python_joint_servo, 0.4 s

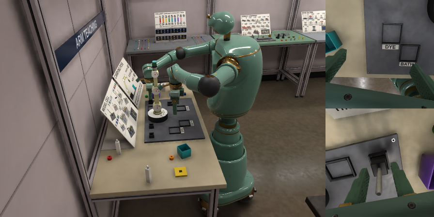R joints 84 11 -95 59 -123 93 9, 566 -82 915, -1 1 -100, 20 -98 -1, 38. L joints 123 73 -119 135 126 -101 90, 331 302 1052, -1 0 -100, 0 -100 0, 110. Torso joints 371. Base. Camera 195 1487 1727, 15 -85 -50, -99 -15 -5
right.servo_j([1.464, 0.200, -1.655, 1.024, -2.149, 1.625, 0.156])
right.gripper.move(0.038)
left.servo_j([2.153, 1.280, -2.070, 2.354, 2.195, -1.759, 1.579])
left.gripper.move(0.110)
torso.move(0.371)
base.move(0.000, 0.000, 0.000)

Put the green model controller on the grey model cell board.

right.servo_j([1.585, 0.255, -1.654, 1.117, -2.112, 1.731, 0.127])
left.servo_j([2.153, 1.279, -2.070, 2.354, 2.195, -1.759, 1.580])
